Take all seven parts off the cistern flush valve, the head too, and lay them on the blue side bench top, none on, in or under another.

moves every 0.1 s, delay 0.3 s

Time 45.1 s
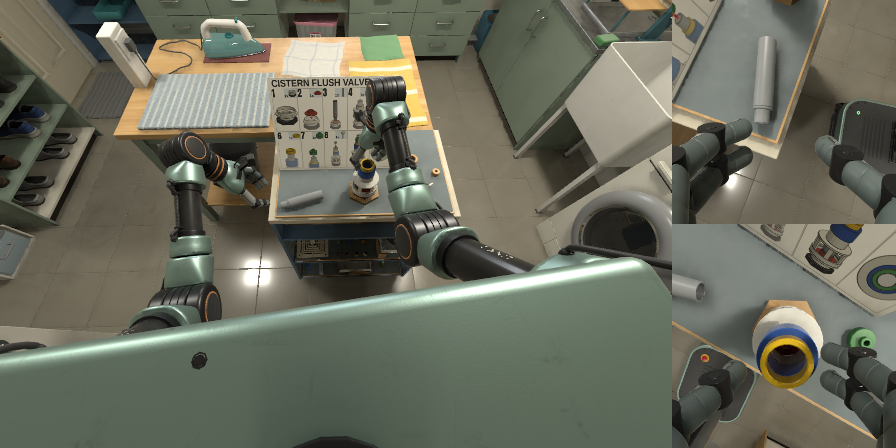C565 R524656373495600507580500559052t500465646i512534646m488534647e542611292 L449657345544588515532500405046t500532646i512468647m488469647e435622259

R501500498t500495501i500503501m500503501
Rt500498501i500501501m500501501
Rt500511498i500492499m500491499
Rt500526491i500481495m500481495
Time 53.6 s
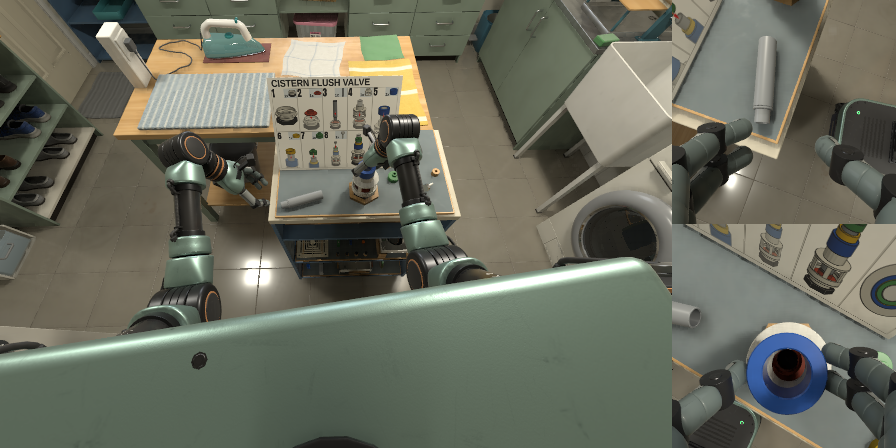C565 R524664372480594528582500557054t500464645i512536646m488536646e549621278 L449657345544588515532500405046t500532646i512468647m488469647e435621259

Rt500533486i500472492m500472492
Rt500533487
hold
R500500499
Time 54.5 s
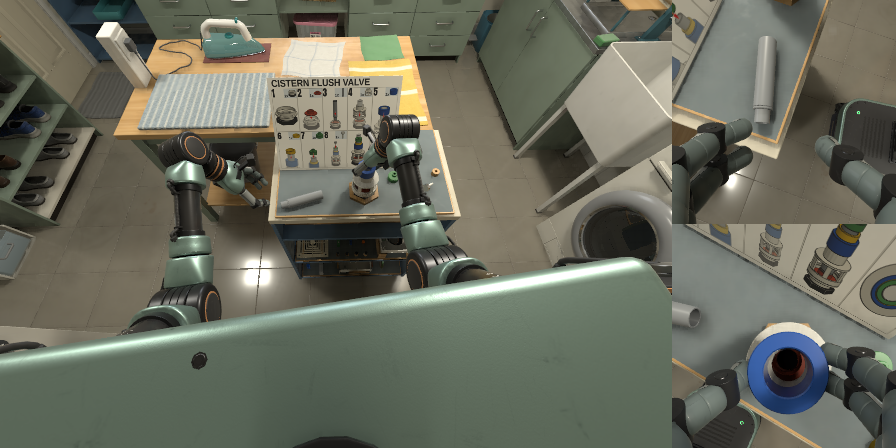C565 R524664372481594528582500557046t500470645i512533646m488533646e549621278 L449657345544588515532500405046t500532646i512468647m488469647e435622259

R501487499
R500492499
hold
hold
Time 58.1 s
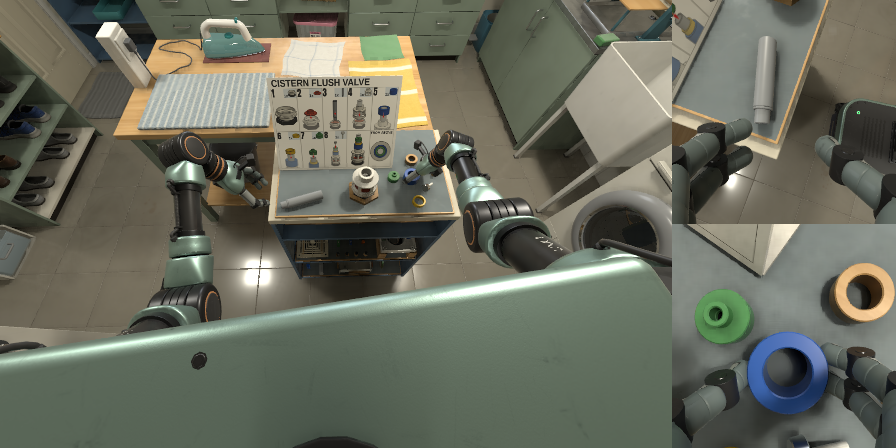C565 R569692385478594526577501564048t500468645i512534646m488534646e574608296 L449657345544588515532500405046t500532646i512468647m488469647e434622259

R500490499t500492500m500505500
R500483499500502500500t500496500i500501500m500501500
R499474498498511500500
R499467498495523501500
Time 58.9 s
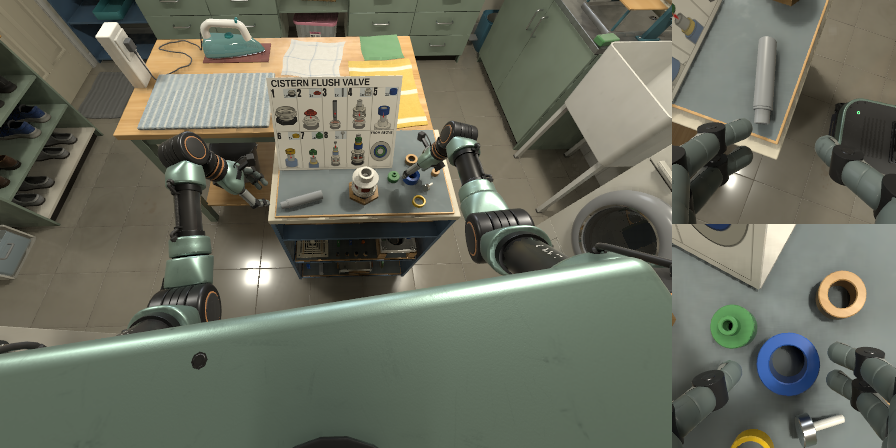C565 R568682385482595526587503550063t500460645i512540646m488540646e575611291 L448657345544588515532500405046t500532646i512468647m488469647e434622259

R482475495491538502500
R473479492491538502500
R460488488492535501500
R450495485493531501500
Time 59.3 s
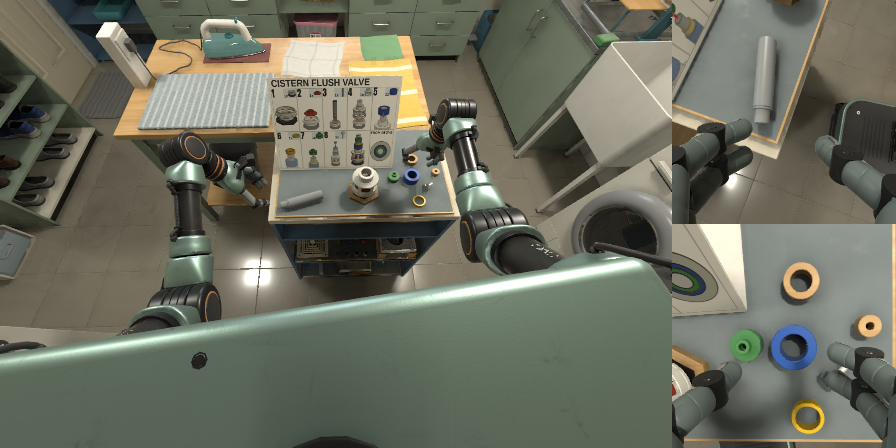C565 R567668385493598520600508494062t500460645i512540646m488539646e572611293 L448657345544588515532500405046t500532646i512468647m488469647e434621259

R444499484493529501500
R444499485494529501500
R450500486494526501500
R458500487495522501500
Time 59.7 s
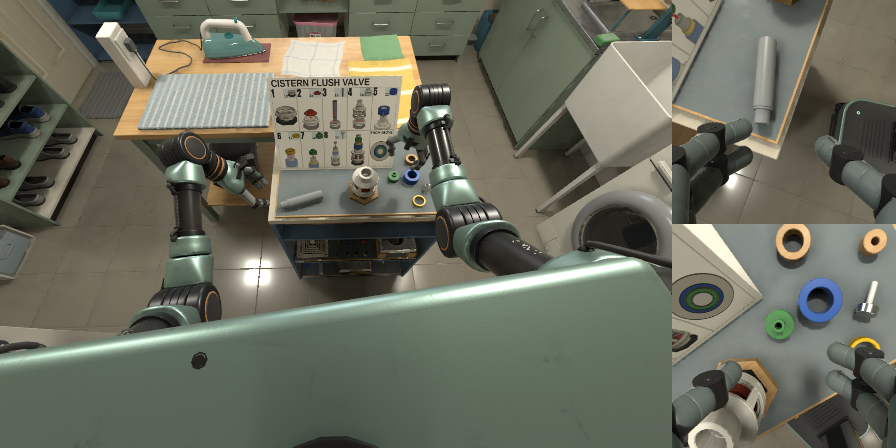C565 R551663380499599510583507444062t500460645i512540646m488539646e559611295 L449657345544588515532500405046t500532646i512468647m488469647e434621259

R471500490497515501500
R482500493498509501500
R492499496498505500500
hold
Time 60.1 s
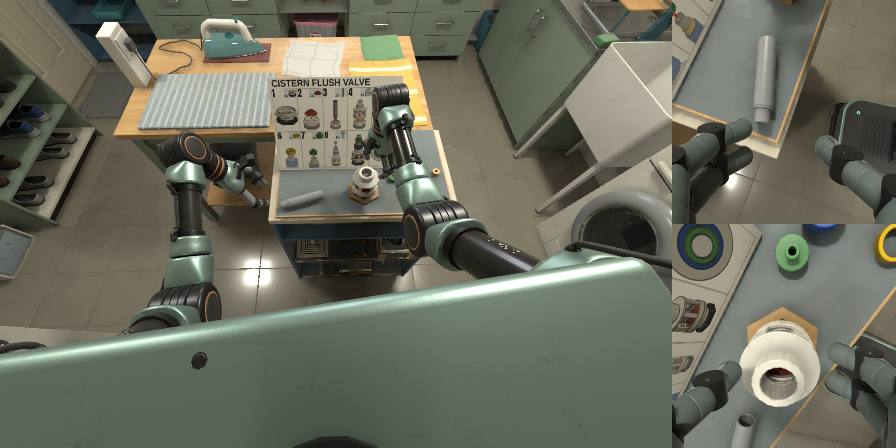C565 R530663375500600502555501417062t500460645i512540646m488539646e545609295 L449657345544588515532500405046t500532646i512468647m488469647e435622259

hold
hold
hold
R501499499
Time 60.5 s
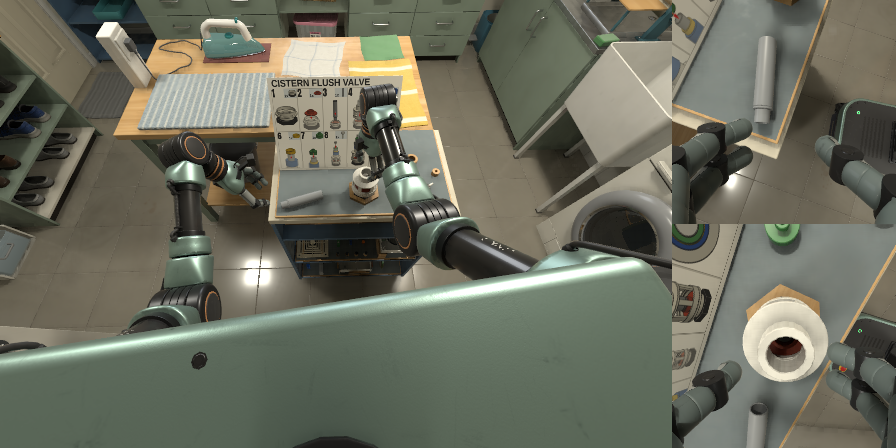C565 R524663373500600499547499412062t500460645i512540646m488539646e541608295 L449657345544588515532500405046t500532646i512468647m488469647e435622259

R502499499
hold
R501499499
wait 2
R501507499501500500500
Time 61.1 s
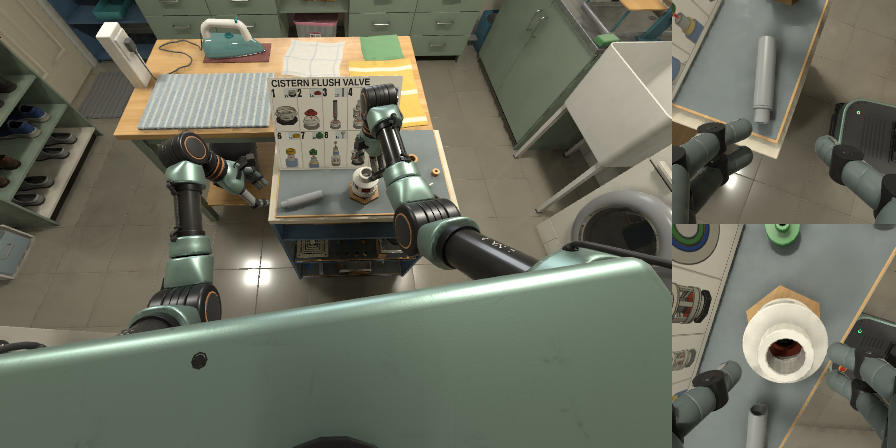C565 R525663373500600499548499412062t500460645i512540646m488539646e542608295 L449657345544588515532500405046t500532646i512468647m488469647e435622259

R501514498t500504500i500496500m500496500
R501516498t500505500i500495500m500495500
R501513498i500495500m500495500
R501507499t500507500i500495500m500495500
Rt500501500i500498500m500499500
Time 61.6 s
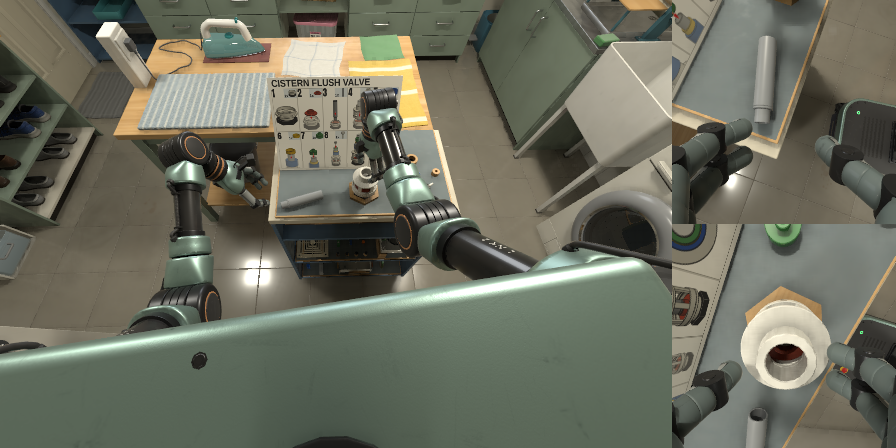C565 R525666373500600500548500412061t500461645i512539646m488539646e542608295 L449657345544588515532500405046t500532646i512468647m488469647e435622259

R500499499
R500499498t500503500i500496500m500496500
Rm500495500
Ri500496500
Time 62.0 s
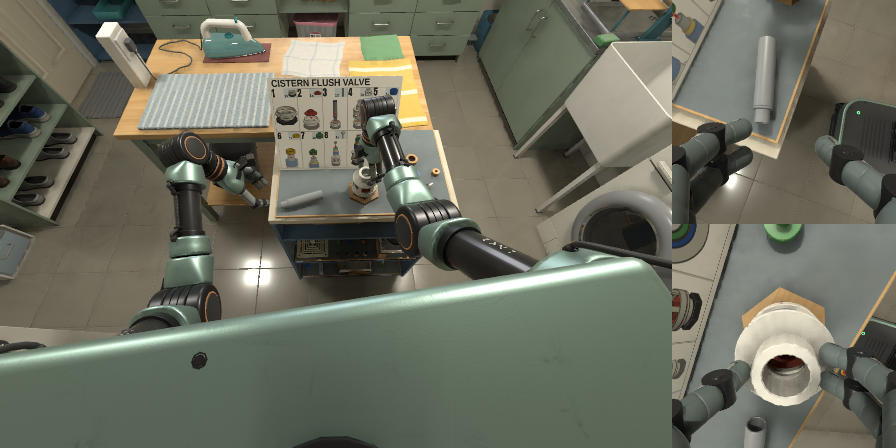C565 R525670373500600500547500412050t500466645i512534646m488534646e542608295 L449657345544588515532500405046t500532646i512468647m488469647e435622259

Rt500499500i500496500m500495500
Ri500496500m500501500
Rt500507499m500495499
Rt500521494i500487497m500486496
Rt500532488i500478493m500476493
Rt500533486i500475491m500474491
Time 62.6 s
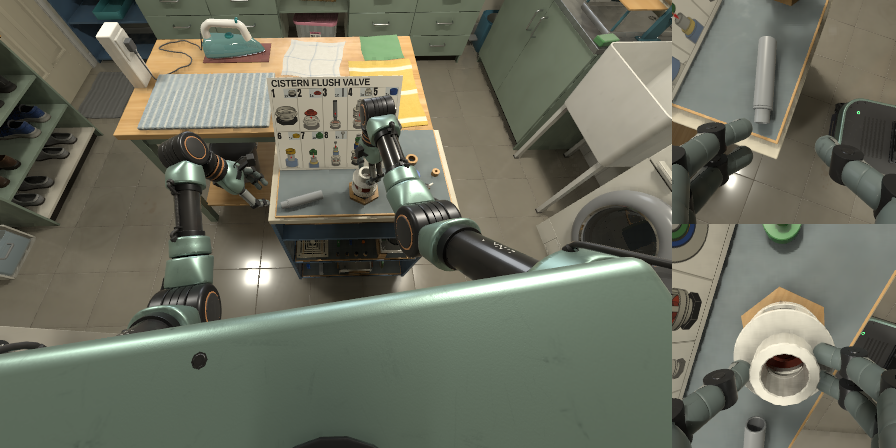C565 R525670373500600500547500412045t500467645i512529646m488530647e542608295 L449657345544588515532500405046t500532646i512468647m488469647e435622259

Rt500533486i500474491m500472491
R501498498501500501500t500532487
hold
Rm500473491
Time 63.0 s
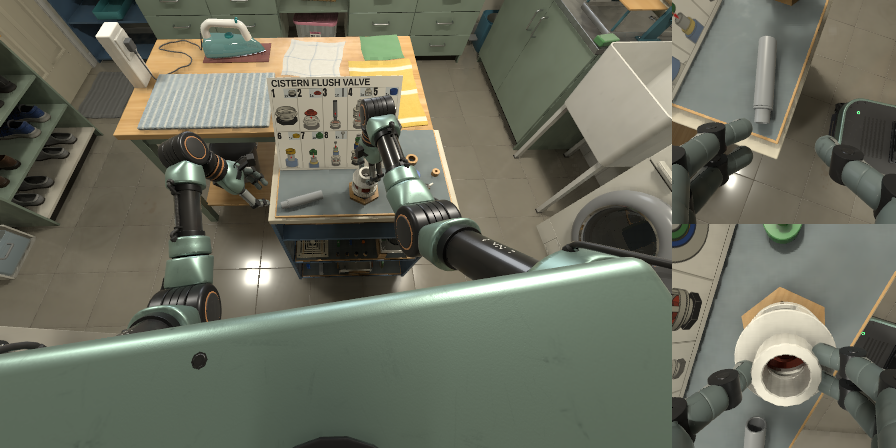C565 R525670373500600500547500412040t500471644i512528646m488529646e542608295 L449657345544588515532500405046t500532646i512468647m488469647e435621259

R500499499500499500500
R500499500500489499500
R500499499500477499500
R500498498501462500500
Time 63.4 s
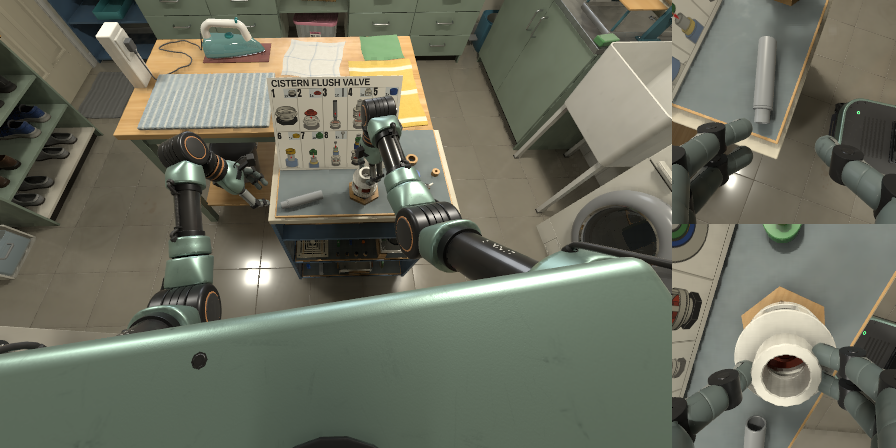C565 R525670373499600500547501412040t500471644i512528646m488529646e543609294 L449657345544588515532500405046t500532646i512468647m488469647e435622259

R500498498501451500500
R500498498500445500500
R500498498500445500500
R500498498500444500500
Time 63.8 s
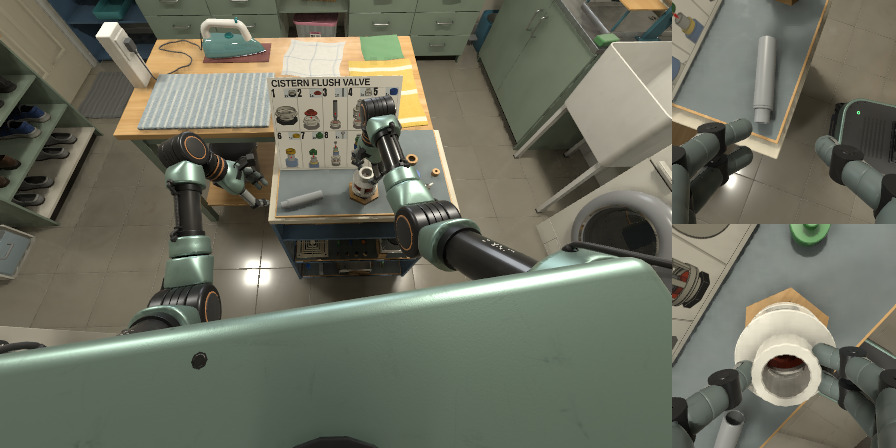C565 R525670373500600500573500431040t500471644i512528646m488529646e542609294 L449657345544588515532500405046t500532646i512468647m488469647e435622259

R500498498500445500500
R501498498500446500500
R501498498501445500500
R501498498501445500500
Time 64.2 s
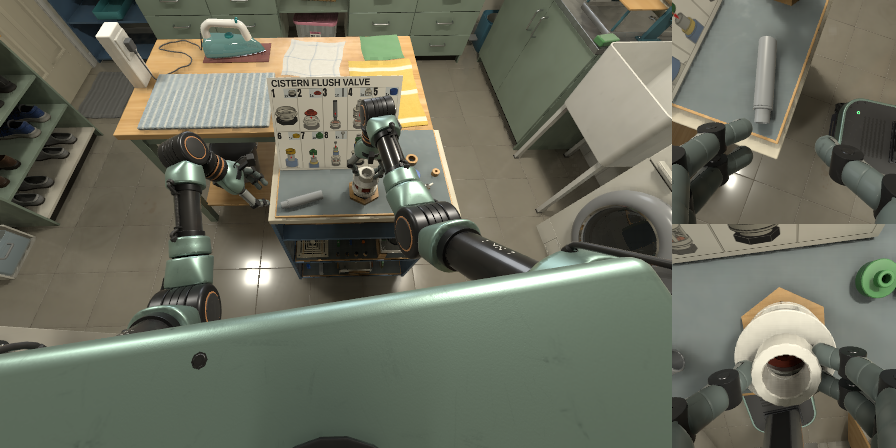C565 R525670373500600500600500507040t500471644i512528646m488529646e542609294 L449657345544588515532500405046t500532646i512468647m488469647e435622259

R501498498500446500500
R501498499500446500500
R501498499500445500500
R501498499500446500500t500531488
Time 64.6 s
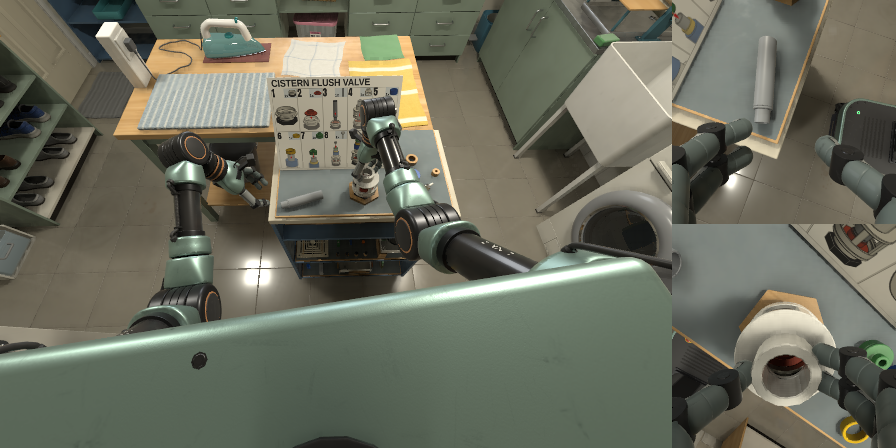C565 R525670372500600501564499577040t500471644i512528646m488529646e542609294 L449657345544588515532500405046t500532646i512468647m488469647e435622259

R502498499500446500500
R501498499501446500500
R501498499501446499500
R501498499501446499500
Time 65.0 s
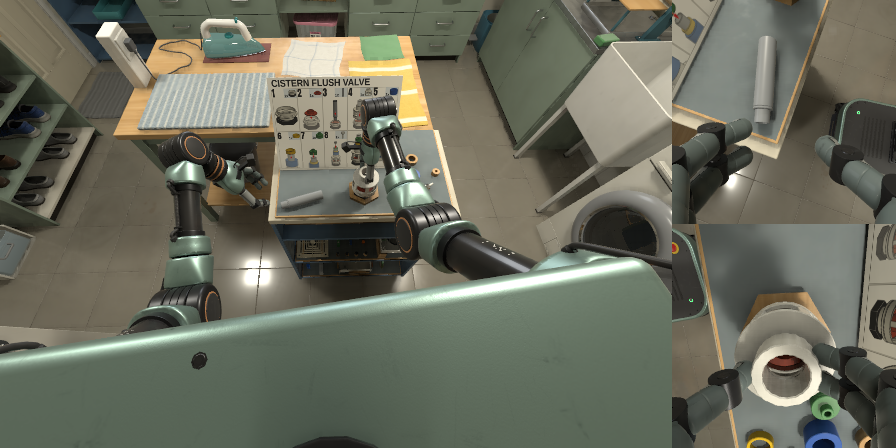C565 R525670372499600500487500599040t500471644i512528646m488529646e543609294 L449657345544588515532500405046t500532646i512468647m488469647e435622259

R501498500500446500500
R501498500500445500500
R500498500500445500500
R500498499500445499500
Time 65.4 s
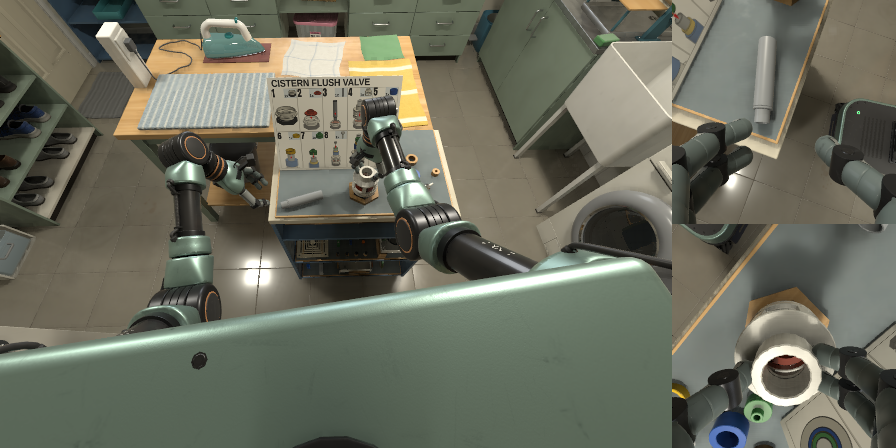C565 R526670372500600501419499559040t500471644i512528646m488529646e543609294 L449657345544588515532500405046t500532646i512468647m488469647e435622259

R500498499501446499500
R500498499501446500500
R500498499500446500500
R500498499500446500500
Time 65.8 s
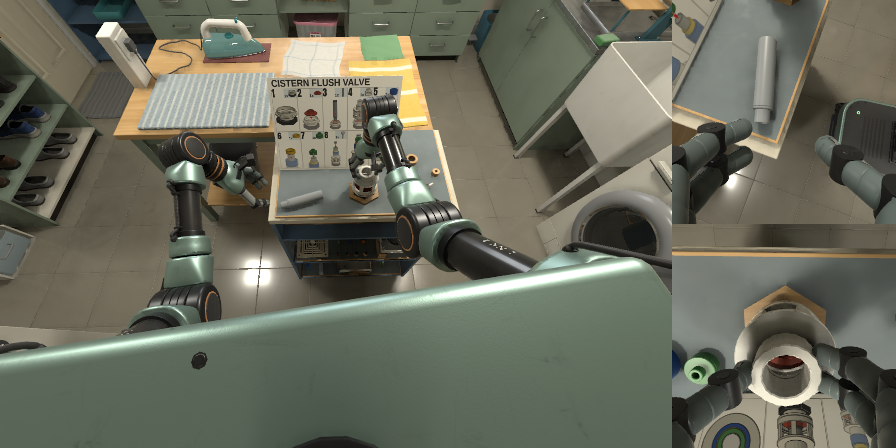C565 R526670373500600500402500481040t500471644i512528646m488529646e543609294 L449657345544588515532500405046t500532646i512468647m488469647e435622259

R500498499501448500500t500524492i500481495m500480495
R500498499501456500500t500508498i500493499m500493499
R500498499501468499500t500499500i500501500m500501500
R500498499500483499500t500498500i500502500m500502500
